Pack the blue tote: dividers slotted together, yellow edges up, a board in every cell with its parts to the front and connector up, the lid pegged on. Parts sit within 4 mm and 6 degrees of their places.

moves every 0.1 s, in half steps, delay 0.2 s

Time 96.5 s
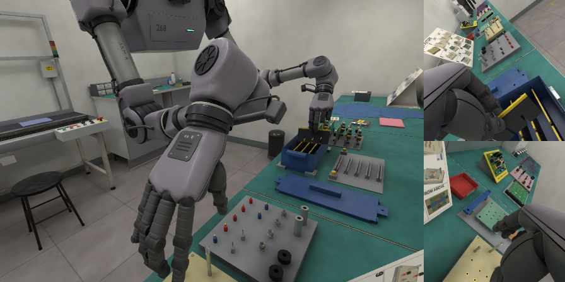C521 R493553304500600500447500415096t515488623i526605624m505606625r484606622l460602603e456535381 L594568446495599491553510584000t515459623i521447625m505448625r488458556l472460552e544524510

L482500507499520501500
L490502504499512501500
hold
hold
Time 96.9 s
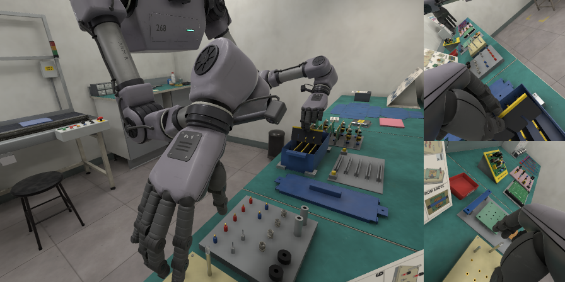C521 R493553304500600500447500415096t515488623i526605624m505606625r484606622l460602603e456535381 L589568448493599491567511574000t515459624i521447625m505448625r488457556l472459551e543525510

hold
L500502500501500499500
L499504501500500497500
L497506503500502494500
L499508504500504494500
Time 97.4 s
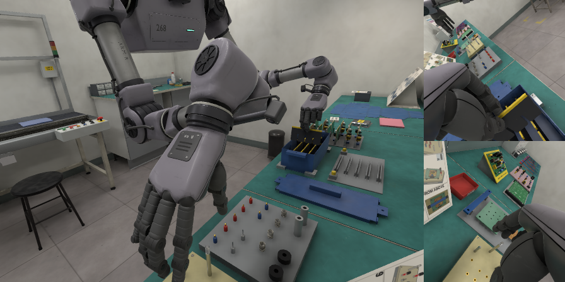C521 R493553304500600500447500415096t515488623i526605624m505606625r484606622l460602603e456535381 L589568448493599492568510573000t515459624i521447625m505448625r488457556l472459551e543525510

L500510500498502496500
L500512500
L500510500
L499506501
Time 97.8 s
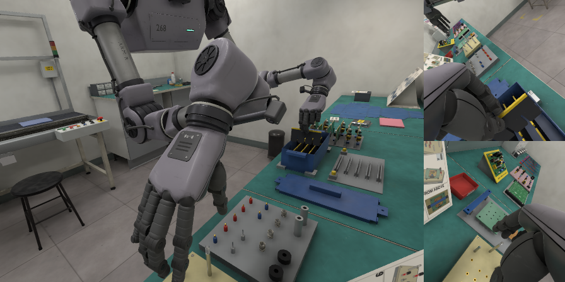C521 R493553304500600500447500415096t515488623i526605624m505606625r484606622l460602603e456535381 L589570449497600491569509572000t515459624i521447625m505448625r488457556l472459551e542526510

L500502500
hold
hold
hold
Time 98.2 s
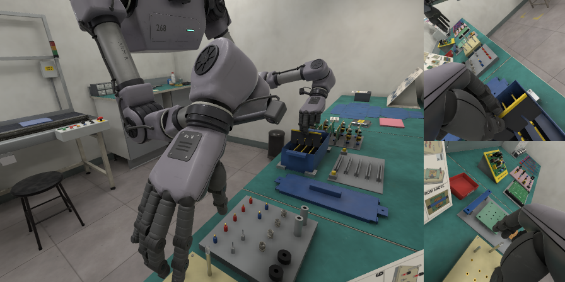C521 R493553304500600500447500415096t515488623i526605624m505606625r484606622l460602603e456535381 L589571449497600491569509572000t515459624i521447625m505448625r488457556l472459551e542526510

L499504499
L499508499
L500512500
L500516500
L500518500t506468483
